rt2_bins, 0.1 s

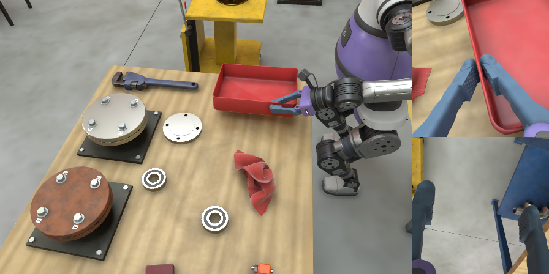R 445 6 201, 0 0 -100, 0 100 0, 100. L 429 548 96, 87 -12 -47, -12 -99 3, 2. Camera 455 1271 809, 17 -62 -77, -98 -20 -6

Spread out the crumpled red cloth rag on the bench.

0 128 128 128 128 128 128 0 131 128 135 128 128 128 255
